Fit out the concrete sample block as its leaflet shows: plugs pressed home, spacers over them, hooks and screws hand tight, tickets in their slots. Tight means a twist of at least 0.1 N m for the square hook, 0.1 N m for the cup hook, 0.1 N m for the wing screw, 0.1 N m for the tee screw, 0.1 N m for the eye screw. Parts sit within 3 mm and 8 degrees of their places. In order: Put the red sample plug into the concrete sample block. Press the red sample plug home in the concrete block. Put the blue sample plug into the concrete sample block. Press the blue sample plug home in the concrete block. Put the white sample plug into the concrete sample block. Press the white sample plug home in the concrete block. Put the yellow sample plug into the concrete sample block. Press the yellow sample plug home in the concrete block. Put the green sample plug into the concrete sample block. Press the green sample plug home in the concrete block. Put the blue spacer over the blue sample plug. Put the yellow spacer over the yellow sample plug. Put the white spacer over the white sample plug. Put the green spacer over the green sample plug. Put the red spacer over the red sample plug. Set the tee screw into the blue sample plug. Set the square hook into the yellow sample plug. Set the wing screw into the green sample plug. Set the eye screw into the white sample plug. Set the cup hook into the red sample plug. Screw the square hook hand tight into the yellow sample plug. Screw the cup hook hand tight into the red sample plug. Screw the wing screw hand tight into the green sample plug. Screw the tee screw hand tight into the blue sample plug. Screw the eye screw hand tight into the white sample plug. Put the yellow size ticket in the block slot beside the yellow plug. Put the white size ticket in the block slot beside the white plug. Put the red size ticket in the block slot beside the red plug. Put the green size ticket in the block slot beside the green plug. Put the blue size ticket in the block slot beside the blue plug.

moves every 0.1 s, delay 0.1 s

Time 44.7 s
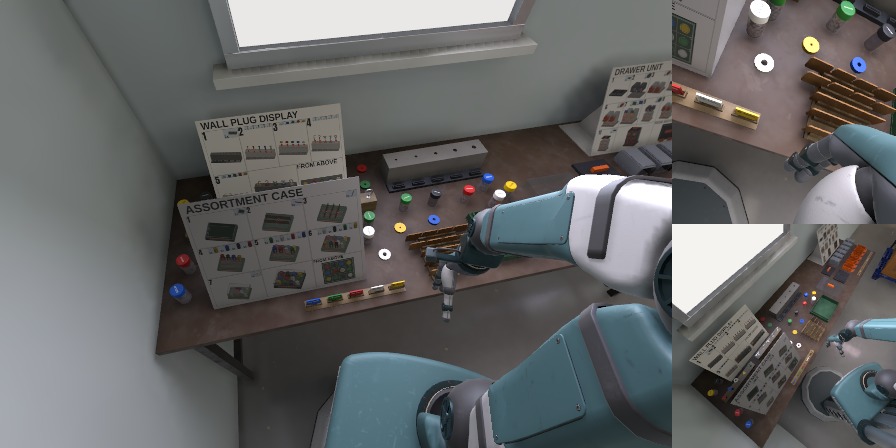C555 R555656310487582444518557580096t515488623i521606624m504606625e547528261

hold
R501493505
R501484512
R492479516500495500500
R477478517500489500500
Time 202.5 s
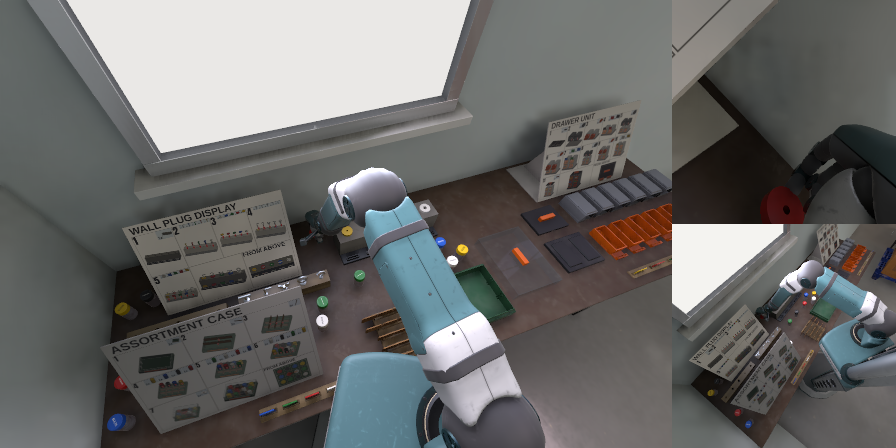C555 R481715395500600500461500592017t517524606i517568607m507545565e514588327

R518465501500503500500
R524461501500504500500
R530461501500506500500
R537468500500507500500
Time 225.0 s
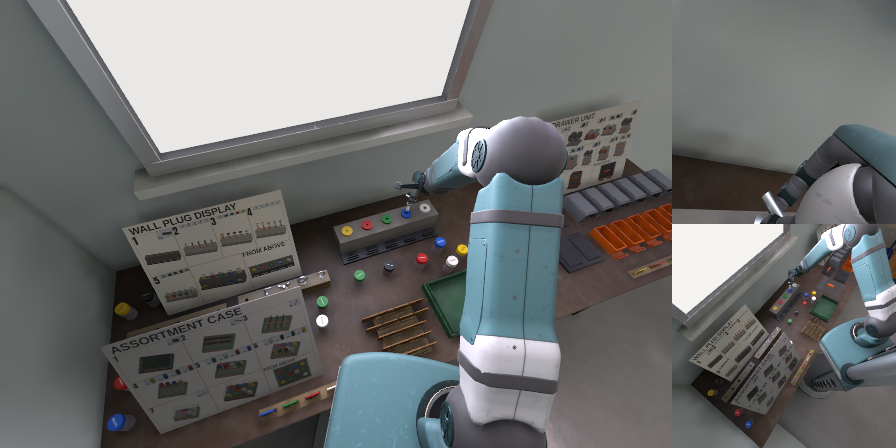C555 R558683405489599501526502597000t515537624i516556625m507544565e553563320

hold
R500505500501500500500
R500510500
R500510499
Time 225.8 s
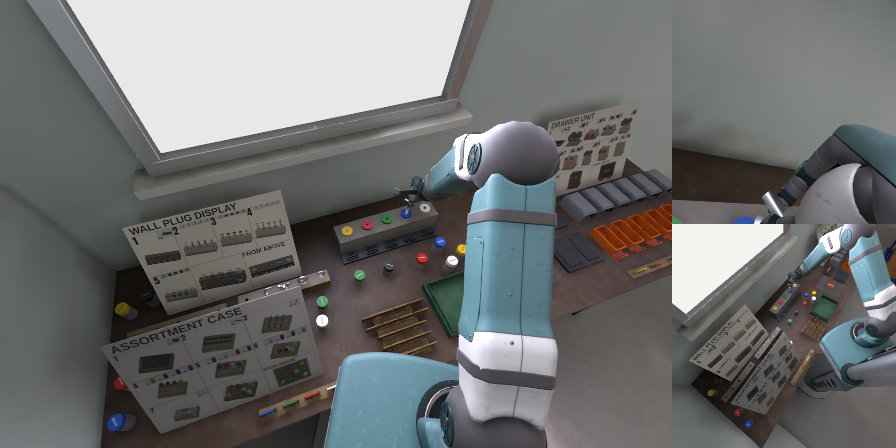C555 R558688405489599502526501597000t515537624i516556625m507544565e554566323

R500507499
R500504499
hold
hold
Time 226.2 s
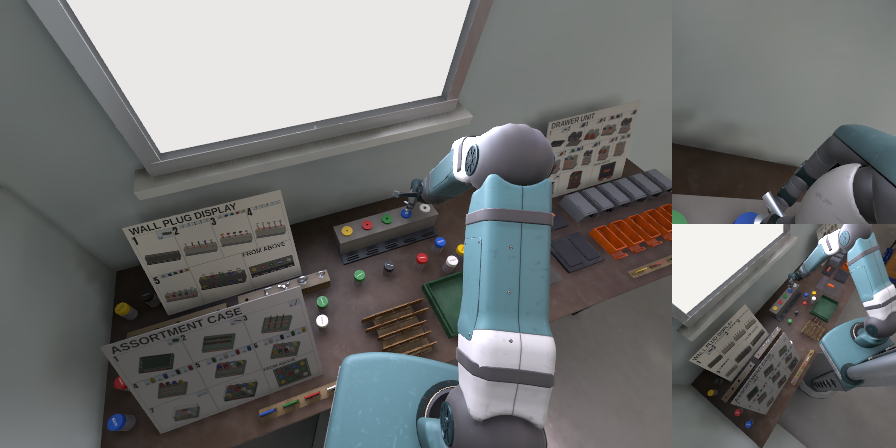C555 R558690405489599502526501597000t515537624i516556625m507544565e554567323

R500504500
R500508499
R501508499
R501507500
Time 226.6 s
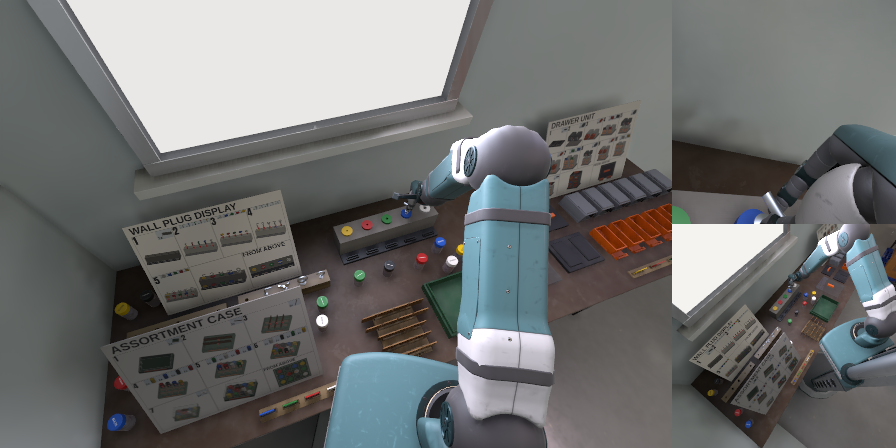C555 R558693405489599502526501597000t515537624i516556625m507544565e554569324

hold
Rt501506498i501495498
Rt501507498i501494498
Rt501505499i501496499m500500501
Rt500503499i500497499
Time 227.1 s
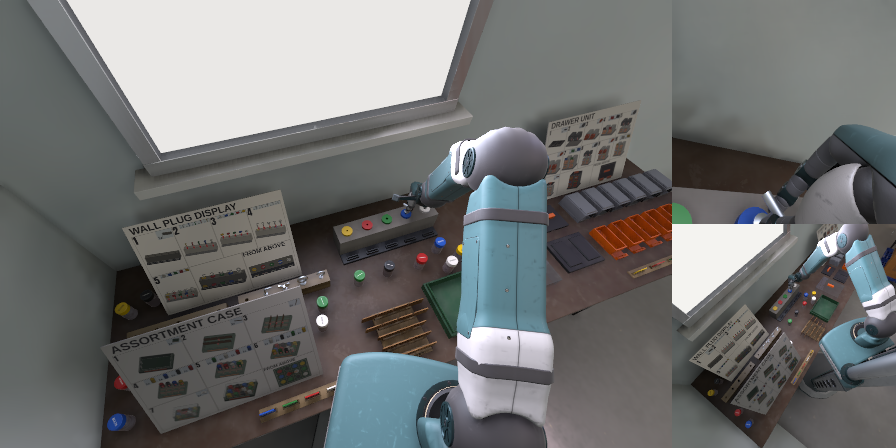C555 R559694405489599502526501597000t516537624i516556625m507544565e554570325

Rt500501500i500499500
Rt500499500i500501500m500500499
Rt500497500i500503500m500500499
Rt500495500i499505500
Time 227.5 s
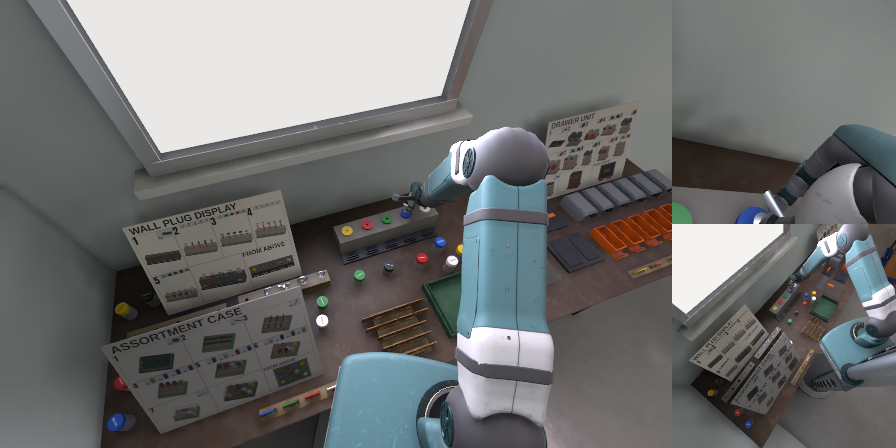C555 R559694405489599502526501597000t516536625i516558626m507544565e554570325

Rt500490500i499510500m500500502
Ri499508500m500501504
Rm500500504
Rt499498500
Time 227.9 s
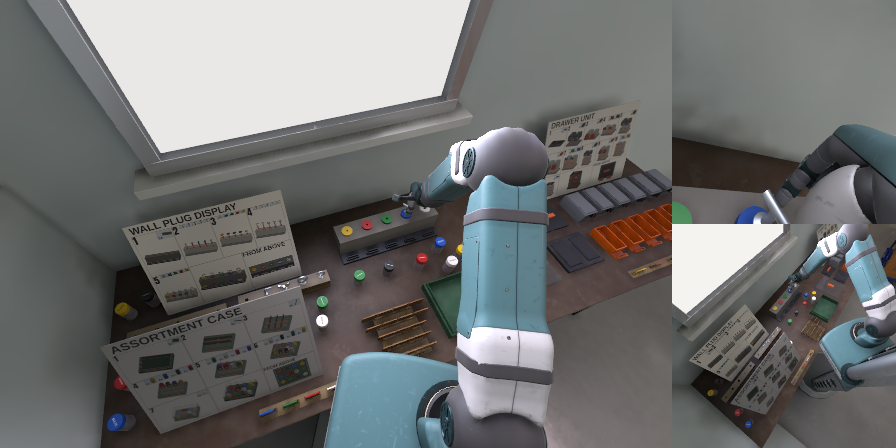C555 R559694405489599502526501597014t516526625i515567626m507545568e554570325

Rm499500502
R500498500m499500502
R499490499m500500502
R497481498500498499500m500500502
R489481495497492496500m500500502
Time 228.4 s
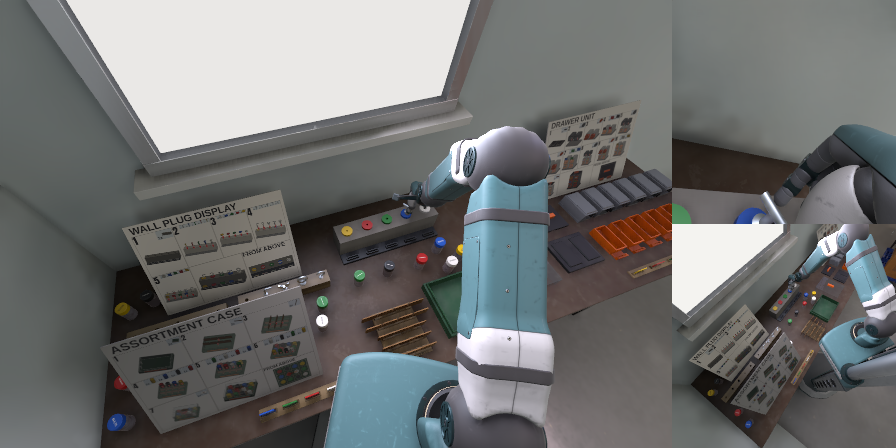C555 R558691405489599502526501597015t515526625i515568626m506544571e554567323

R480487491494485492500m500500502
R473494488491478490500m500500502
R469499486490475489500
R467501485491473489500
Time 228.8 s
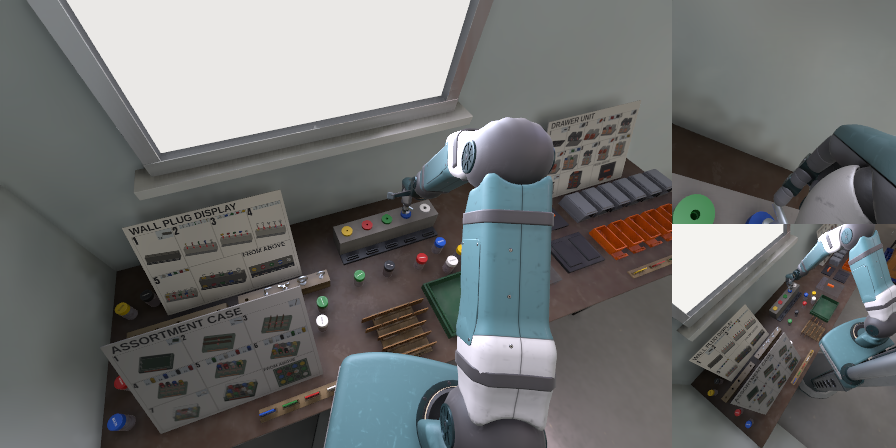C555 R550686400503600491501509600015t515526625i515568626m506544573e548563321

R466502484491473489500
R467502484491473490500
R467503484492473490500
R467502484492472491500
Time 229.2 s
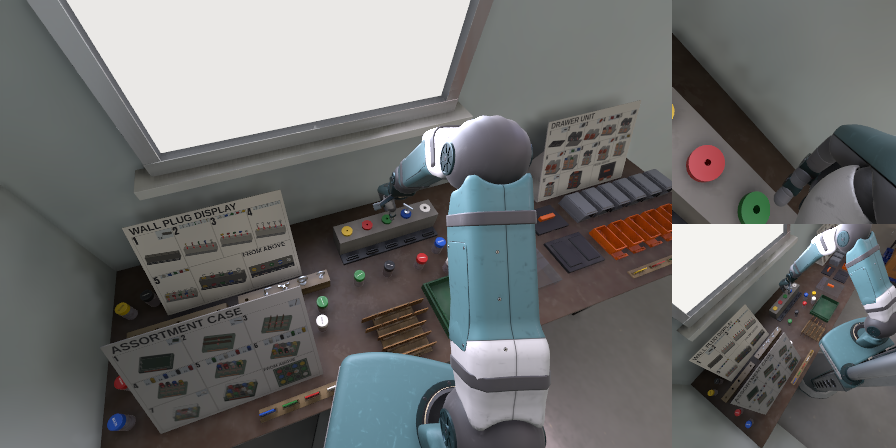C555 R537687393524596484464524590015t515526625i515568626m506544574e540562320

R467501483492472491500
R467501483493472492500
R468501483493472492500
R469501483493472493500
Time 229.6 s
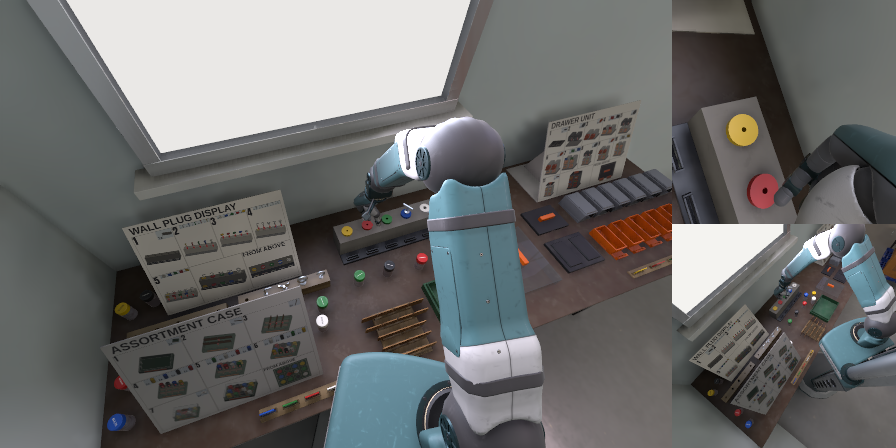C555 R523688386543590489434540564015t515526625i515568626m506544574e532562319

R471502482493472493500
R471503482493472493500
R471503481493472494500
R472502481493472494500
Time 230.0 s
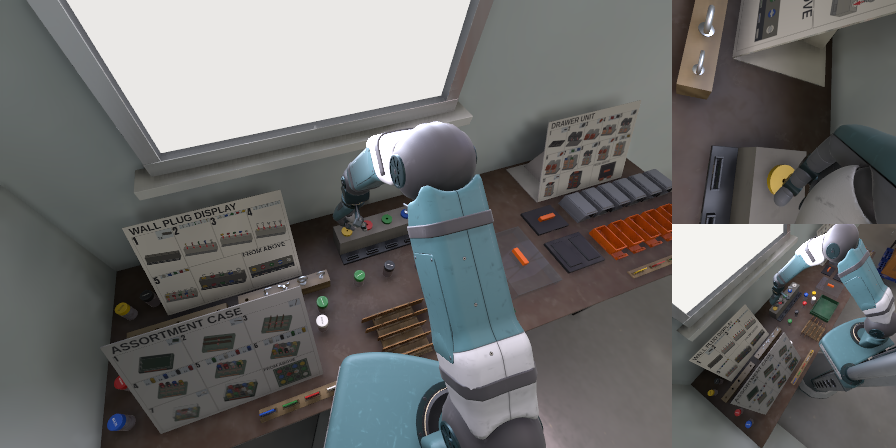C555 R511688379554584501419552526015t515526625i515568626m506544574e523563318

R473502480493471495500
R473502480493471495500
R472502481493471495500
R472502483493471496500
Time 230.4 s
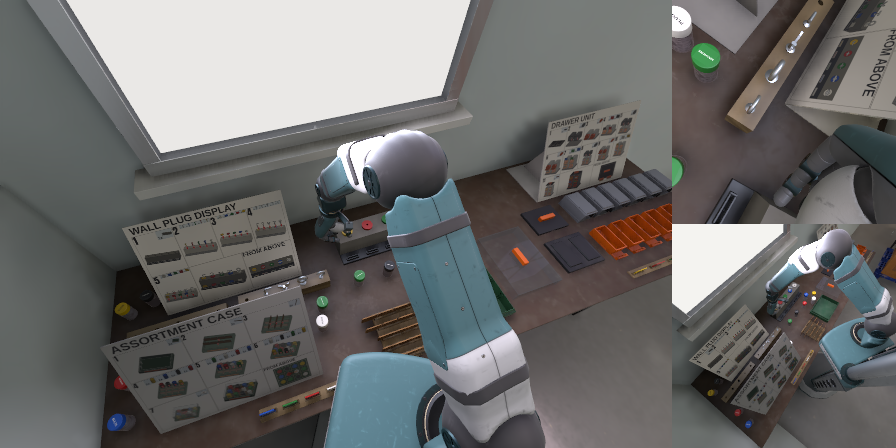C555 R499689371557580518421559484015t515526625i515568626m506544574e515565315

R474502483493471496500
R475502483492472496500
R475501483492472497500
R475501482492471497500
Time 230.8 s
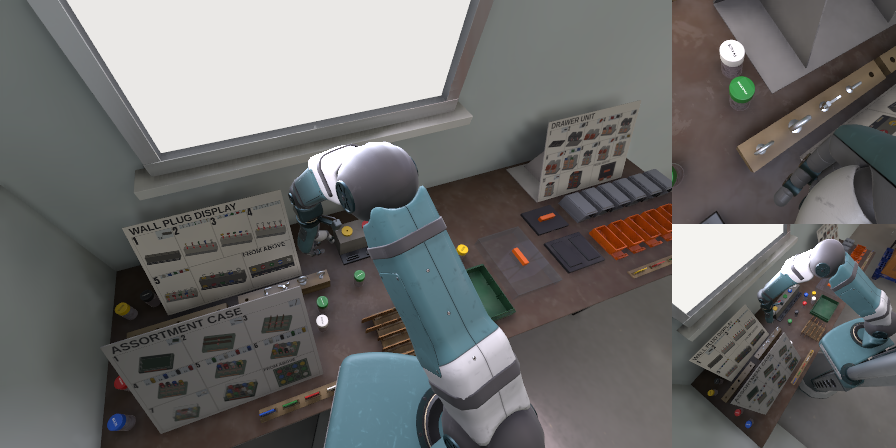C555 R487690364550580532440559446015t515526625i515568626m506544574e507568313

R476502482491471498500
R477502482491471498500
R477501483491472498500
R476500483490472498500
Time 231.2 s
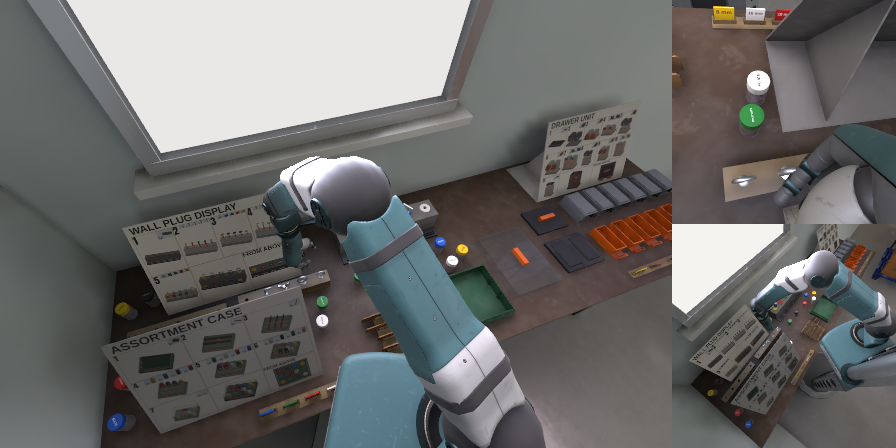C555 R476691357536584541473551419015t515526625i515568626m506544574e499571310

R475499483490472499500
R475500483489472499500
R474501483489472499500
R473501484488472499500
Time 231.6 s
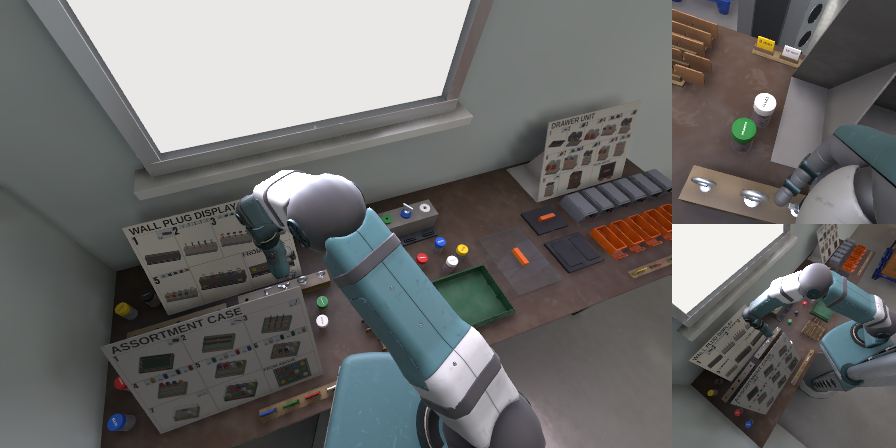C555 R464691349520590539512537408015t515526625i515568626m506544574e491576306

R473500485487473500500
R473501485487473500500
R472502485487474500500
R475507487487477500500
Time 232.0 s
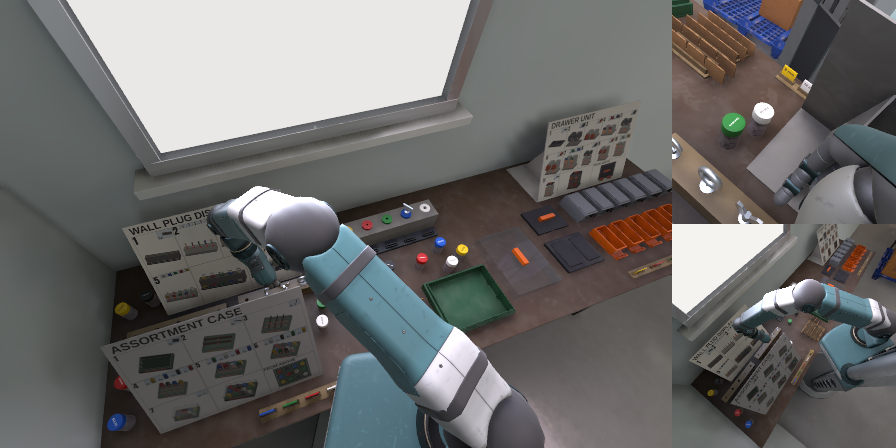C555 R451691342506596526550520415015t515526625i515568626m506544574e483585303

R481514490489481500500
R490518496494489501500
R497517500
R500510501
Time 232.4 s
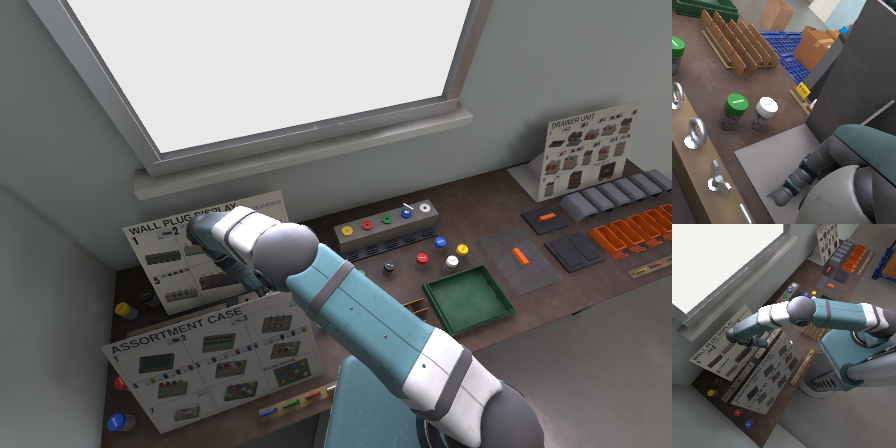C555 R444697338501599514568510427015t515526625i515568626m506544574e480595303

hold
hold
hold
R504508501500501500500
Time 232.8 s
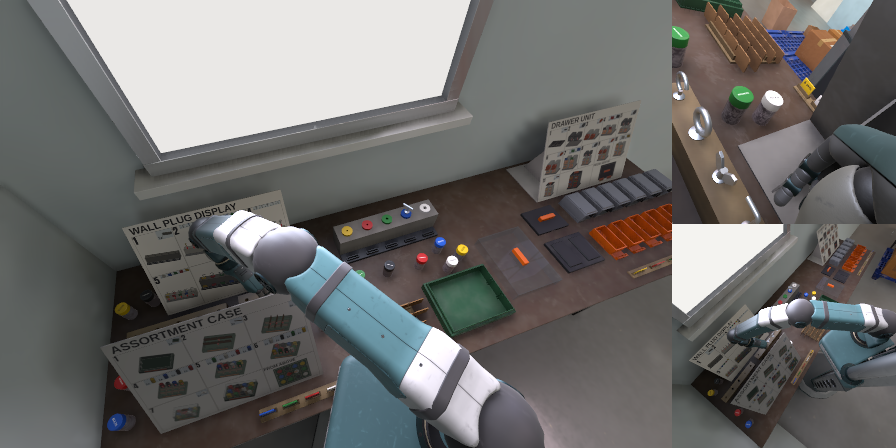C555 R444699338501599515568510427015t515526625i515568626m506544574e479596303

R507516501
R506518501
R503516500
R500509500
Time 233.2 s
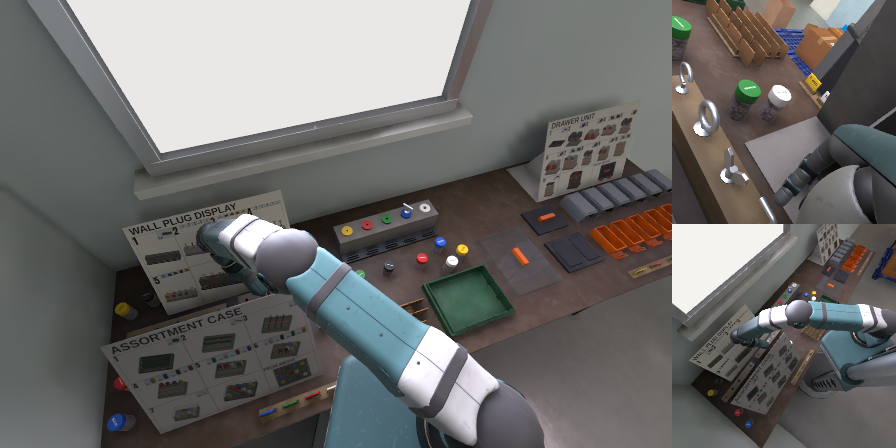C555 R446706338501599514567510426015t515526625i515568626m506544574e479600304

hold
hold
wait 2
Rt500507500i500494500
hold
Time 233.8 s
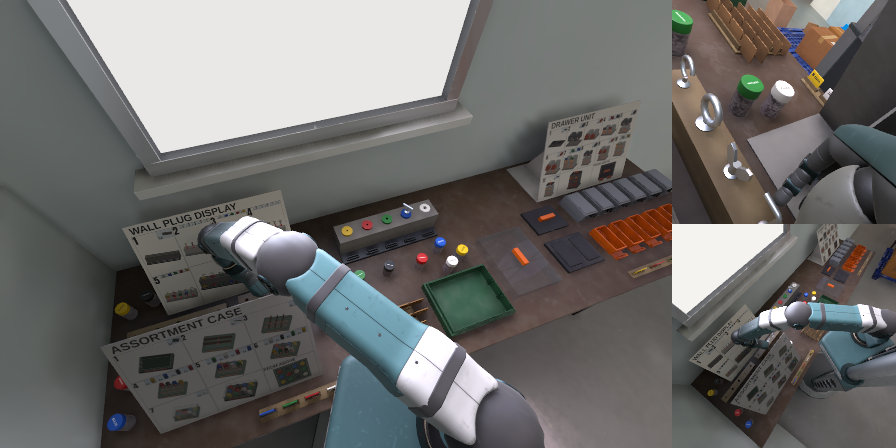C555 R446707338501599514567510426013t515527625i515566626m506544574e479600304

R500499500t500506500i500494500
Rt500506500i501494500
Rt500505500i501494500
Rt500506500i501494500
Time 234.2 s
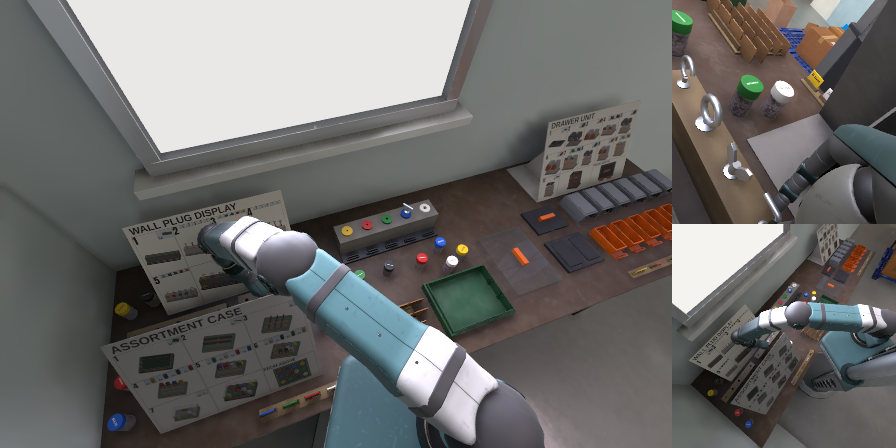C555 R445707338501599514567510426001t515535625i516558626m506544574e479600304

Rt500506500i501494500
Rt500506499i501494499
Rt500503498i500496498
Rt501506497i501494497m500499498
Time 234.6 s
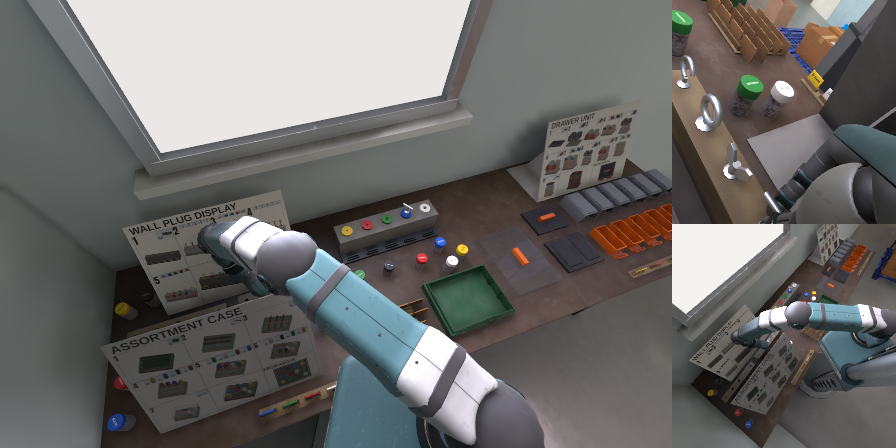C555 R445707338501599514567510426000t515539625i516554626m506544574e479600304

Rm500500497
Rt501505499i501496499m500500497
Rm500500497
Rm500500497
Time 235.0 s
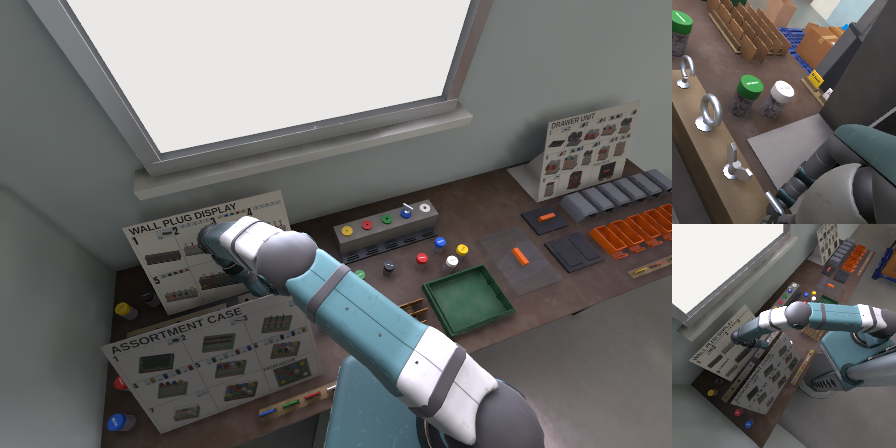C555 R445707338501599514567510426000t515539624i517554626m506544570e479600304

hold
hold
R500498500
R499495500
R499491500
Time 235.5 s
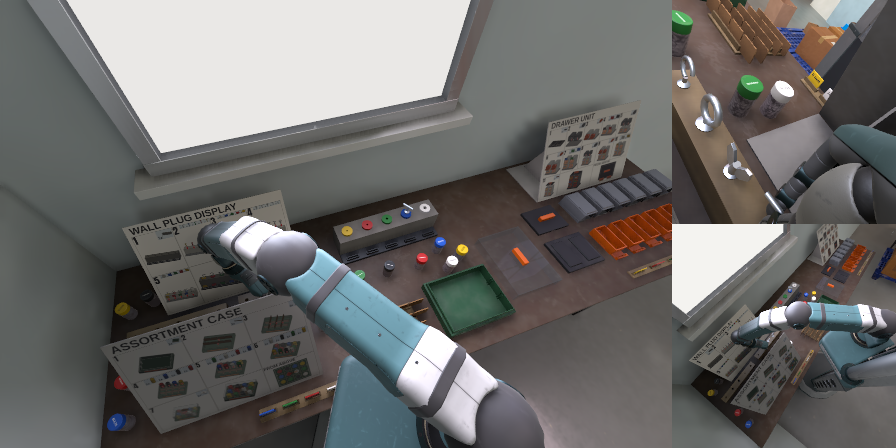C555 R445706338501599514567510426000t515540624i517554626m506544568e479600304

R500488500
R500483500
R499479500
R500480500
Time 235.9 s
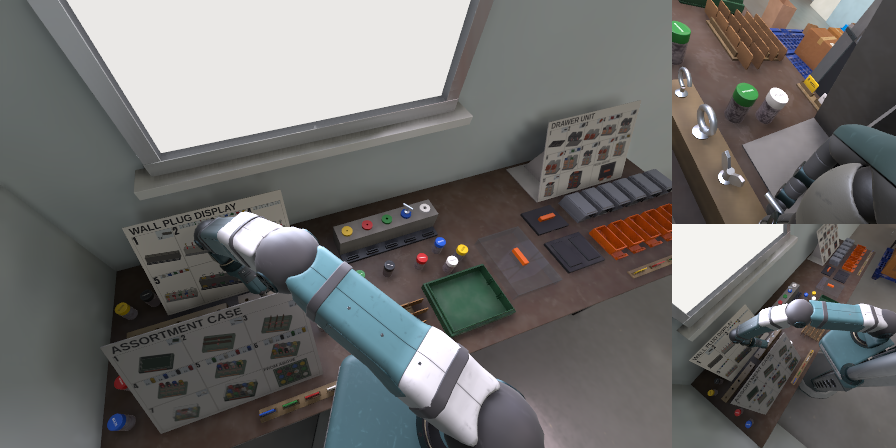C555 R445700338501599515567510426000t515540624i517554626m506544568e480594303

R500484500
R501492500
hold
R500500500
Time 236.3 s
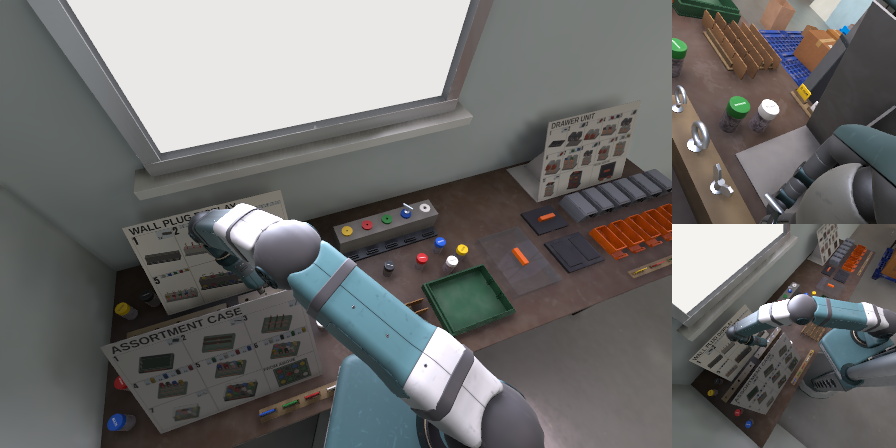C555 R445694338501599514567510426000t515541624i517553625m506544568e481591303

Ri500497499
hold
R501501501
R502503502500501500500
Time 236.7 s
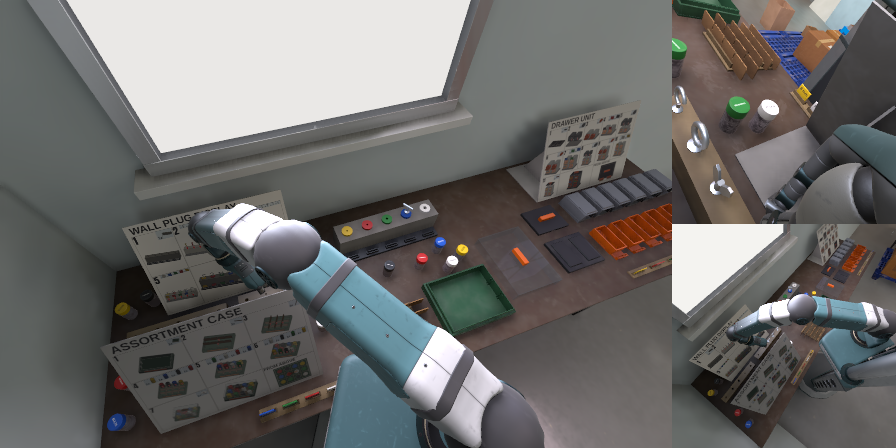C555 R445695338501599514567510426000t515541624i517552625m506544568e481592303

R502504503
R502503503
R502503502
R501503501
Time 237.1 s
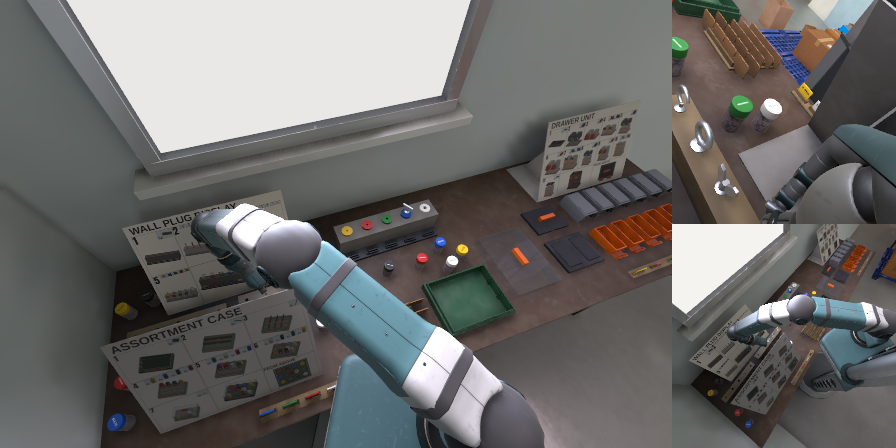C555 R446696340501599514566510426000t515541624i517552625m506544568e481593304

R500502500
R500501500
hold
hold
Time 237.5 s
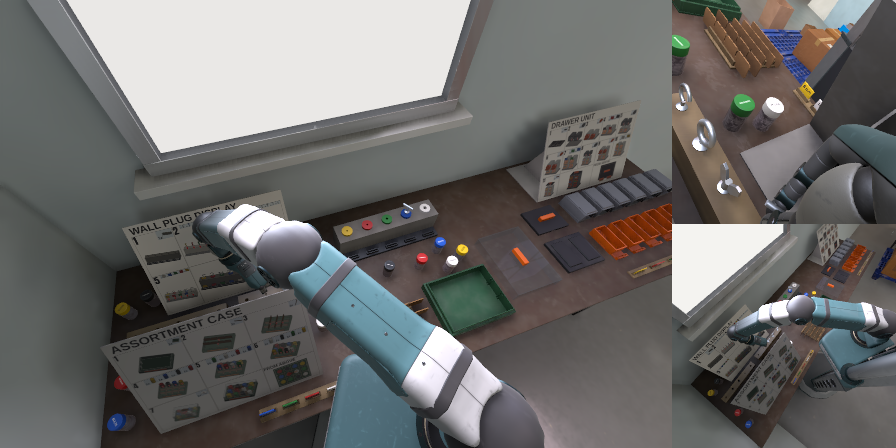C555 R446697340501599514566510426000t515541624i517552625m506544568e481594304

R500500499
R500501499
R500502499
R501503499
R501503499
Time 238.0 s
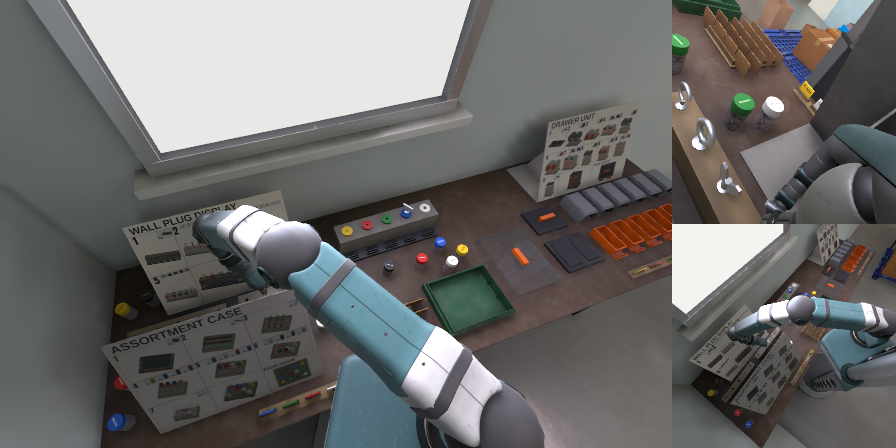C555 R446698339501599514566510426000t515541624i517552625m506544568e481594304

R500503500
hold
hold
hold
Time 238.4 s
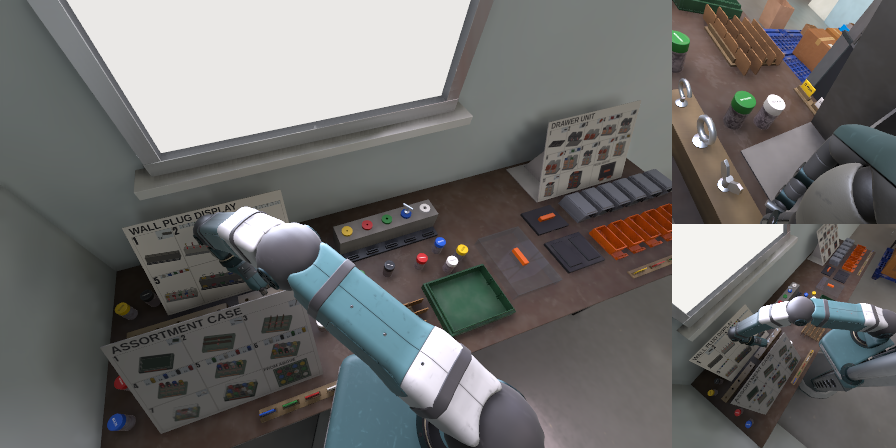C555 R446699339501599514566510426000t515541624i517552625m506544568e481595304

R501502499
R501504499
R500506499
R500508500
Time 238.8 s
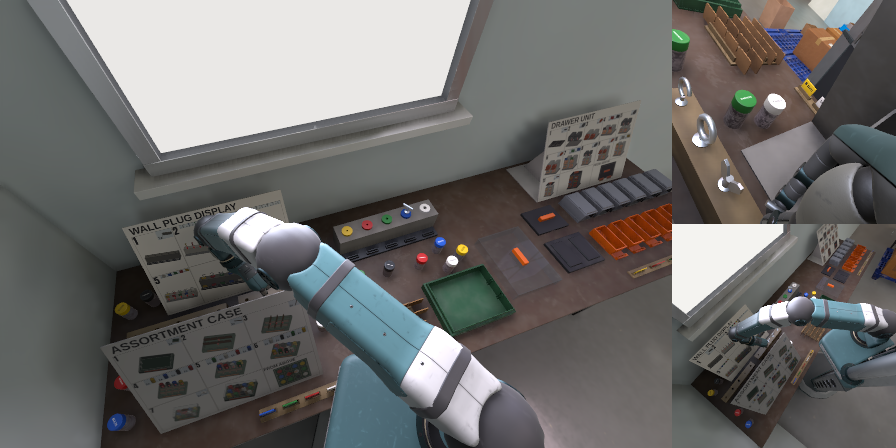C555 R446700339501599514566510426000t515541624i517552625m506544568e480596304

R500510500
R500510500
R500510499
R500509499
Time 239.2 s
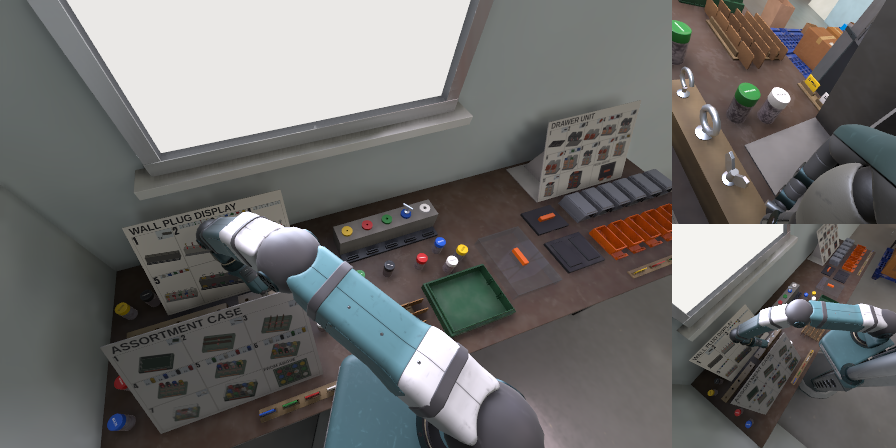C555 R446704339501599514566510426000t515541624i517552625m506544568e480599305

hold
R501502500t500502499
hold
hold
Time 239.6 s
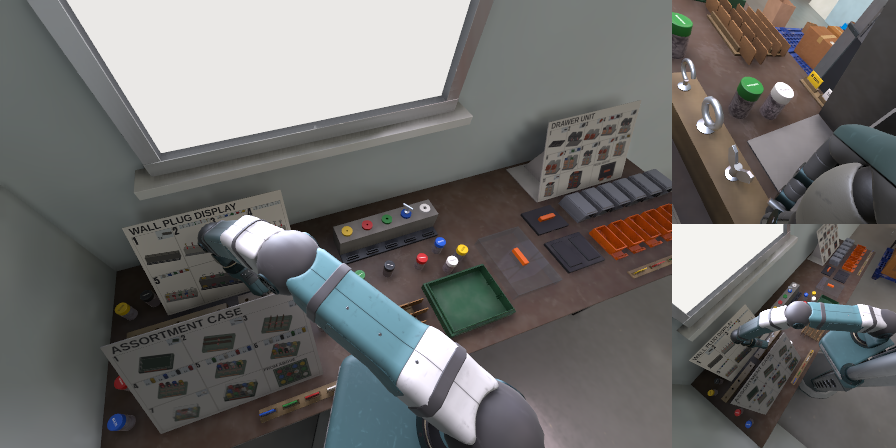C555 R446706339501599514566510426000t516541624i517551625m506544568e480600305

hold
hold
R500499500t500504499i500497499
Rt500503499
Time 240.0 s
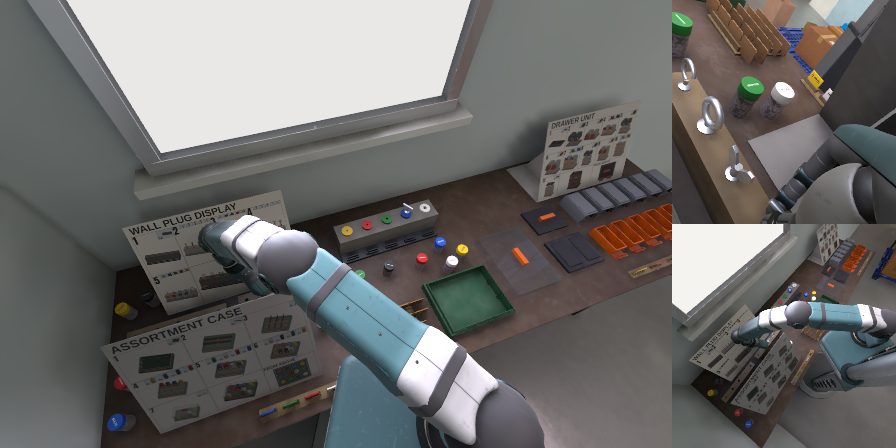C555 R446706339501599514566510426000t515541624i517552625m506544568e480600305

Rt500501500i500499500m500500501
R500500500t500494500i499506500m500500503
Rt500488500i499513500m500500505
Rt500487500i499514500m500500505
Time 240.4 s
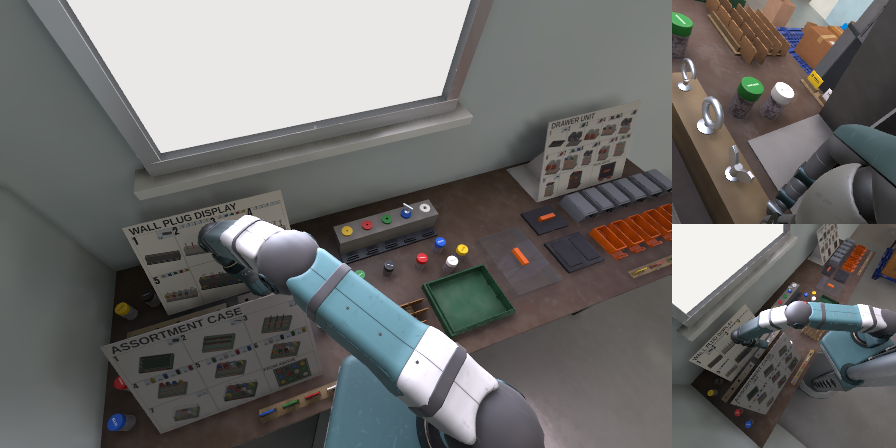C555 R446706339501599514566510426000t515535624i516558625m506544571e480600305

Rm500500502
Rm500500501
hold
hold
hold
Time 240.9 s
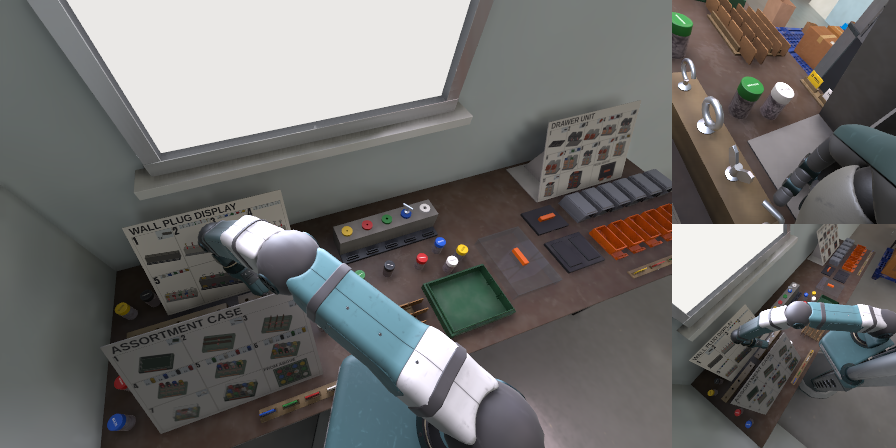C555 R446706339501599514566510426014t515526624i515567625m506544574e480600305

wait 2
R499491500
R497483500
R494484498500499500500
R492488496500498500500
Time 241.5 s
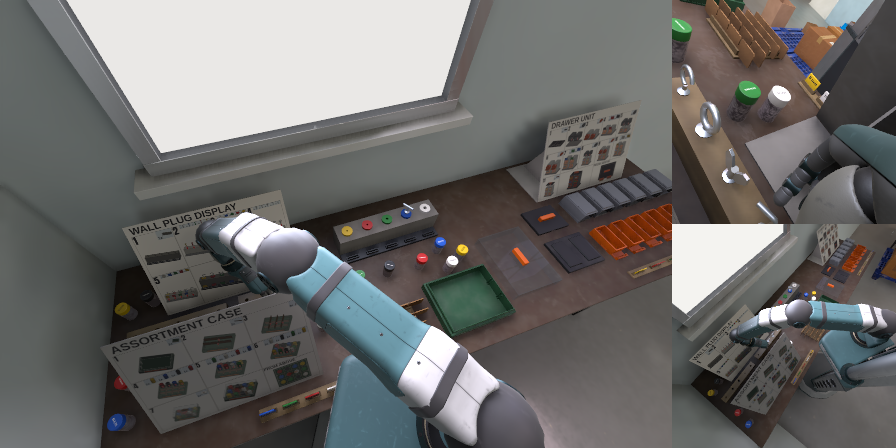C555 R445702339501599515567510426014t515526624i515567625m506544574e480597304

hold
R498498499
hold
hold
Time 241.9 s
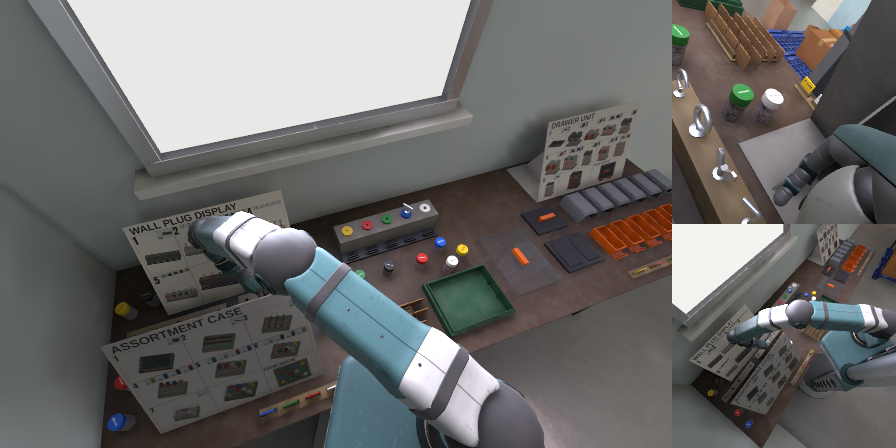C555 R443699338501599515568510427014t515526624i515567625m506544574e479596303

R504508499
R508515499
R506517500
R502514500500500500500
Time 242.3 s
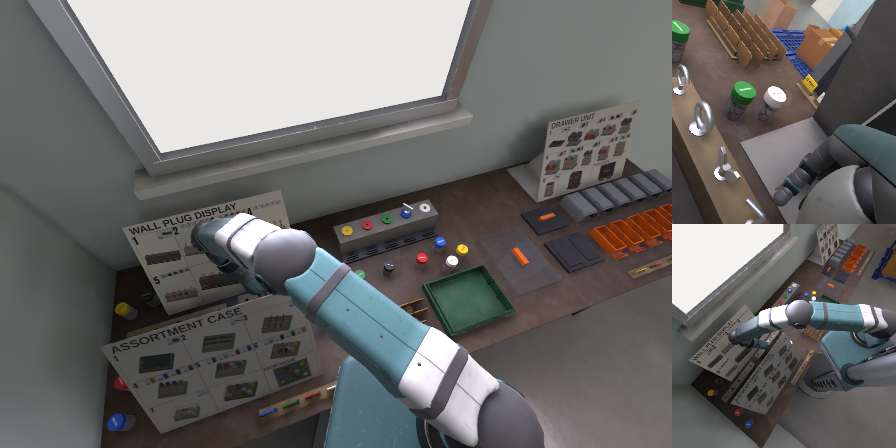C555 R445704338501599514567510427014t515526624i515567625m506544574e479599304

R500508500
R500503500
hold
hold
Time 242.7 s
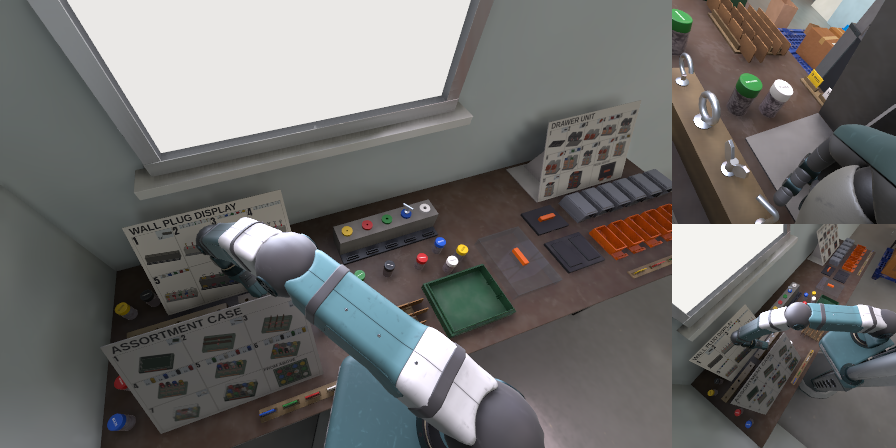C555 R445707338501599514567510427014t515526624i515567625m506544574e479601304

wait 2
R499499499
hold
R500500500
hold
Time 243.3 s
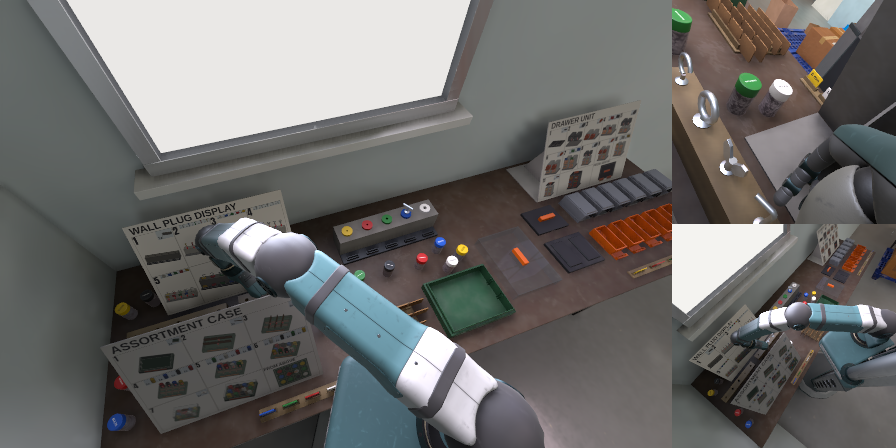C555 R445707338501599514568510427014t515526624i515567625m506544574e479601304

Rt500504500i500495500
hold
Rt500504500i500495500
Rt500504500i500495500
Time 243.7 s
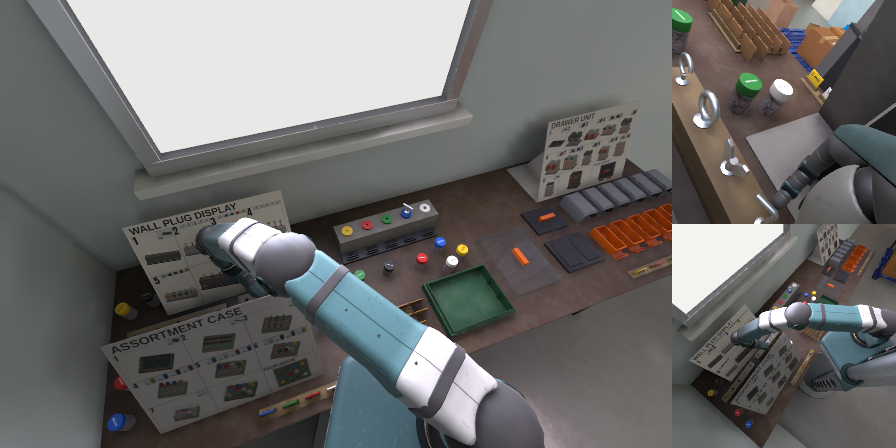C555 R445707338501599514568510427008t515530624i516563625m506544574e479601304

Ri500495500
Rt500503500i501495500
Rt500503500i501495500
Rt500504500i501495500
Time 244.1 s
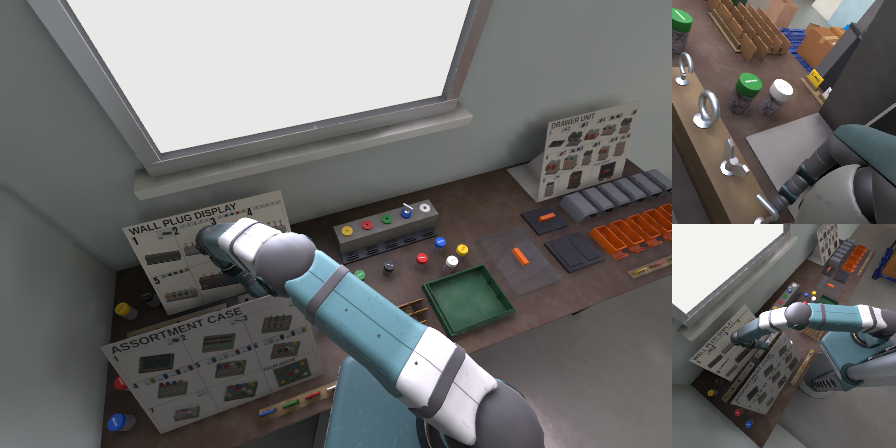C555 R445707338501599514568510427001t515534624i516557626m506544574e479601304

Rt500504500i501495500
Rt499504500i500495499
Rt500501500i500498499
Rt501504499i501495498m500500499
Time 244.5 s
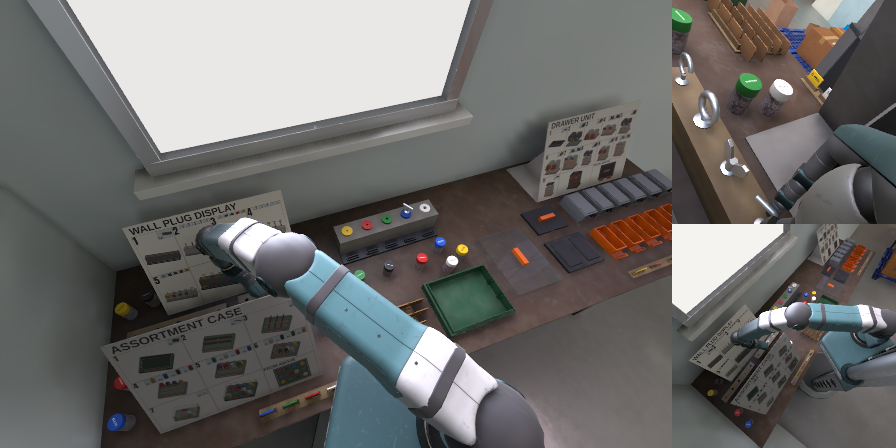C555 R445707338501599514568510427000t515536625i516553626m506544574e479601304

Rt501506498i501493498m500500497
Rt501507498
Ri501493498m500500497
Rm500500497
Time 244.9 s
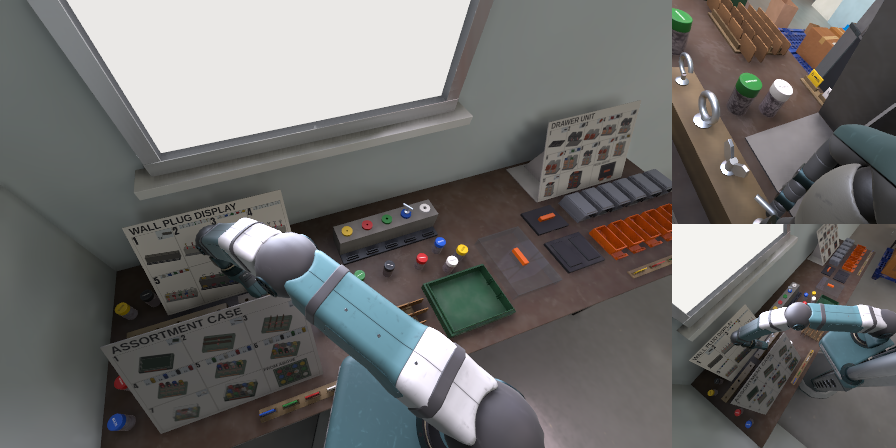C555 R445707338501599514568510427000t515537624i516553626m506544571e479601304

R500498500m500500497
R500496500m500500497
R500492500
R500487500m500500497
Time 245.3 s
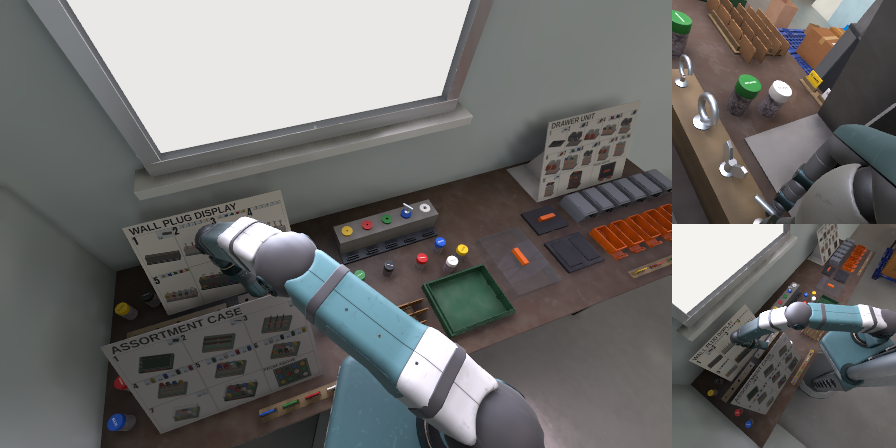C555 R445705338501599514568510427000t515537624i517552626m507544567e479599304

R500483500
R499480500
R500481500
R500485500
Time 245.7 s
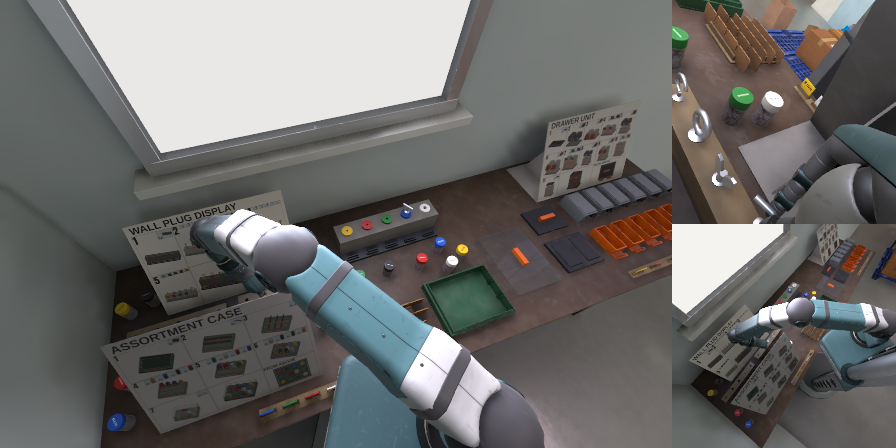C555 R444697338501599515568510427000t515537624i517552626m507544565e480593303

R500492500
R500497500
hold
hold
hold
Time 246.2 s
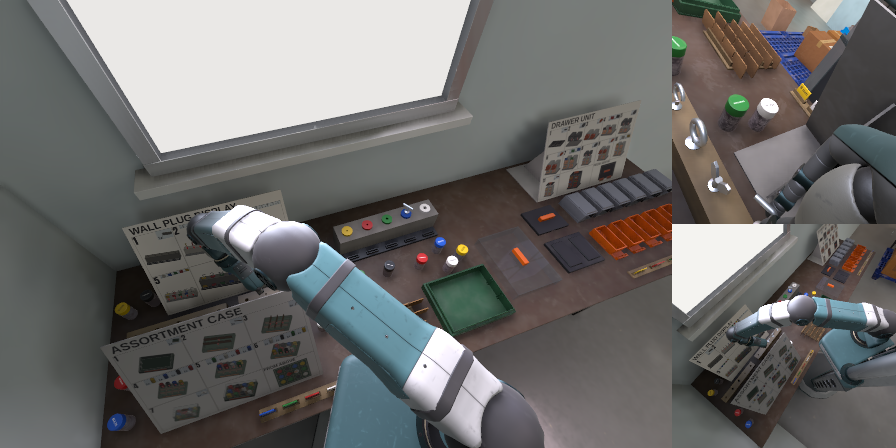C555 R444695338501599514568510427000t515537624i517552626m507544565e480592303

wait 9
R504497501504506500500
R508494502508512500500
R510492503510516500500
R510491503512519500500
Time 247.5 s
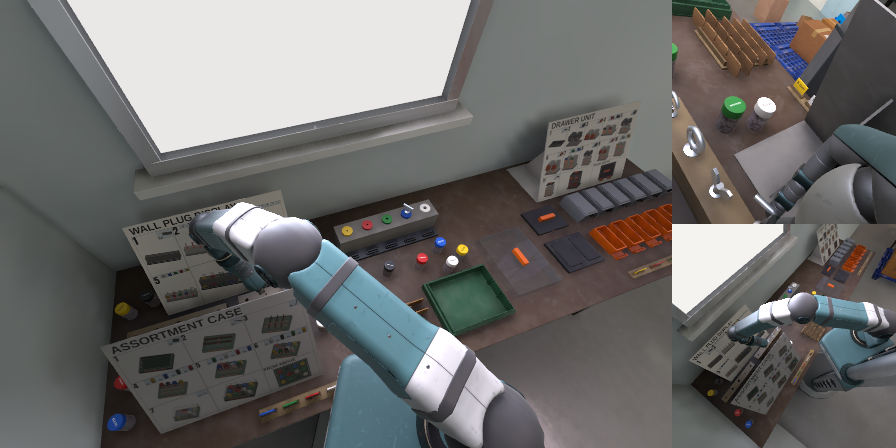C555 R446693339503597522558516421000t515537624i517552626m507544565e482586302

R510492504512521500500
R510493505512521501500
R509493507511521501500
R508492508510521501500
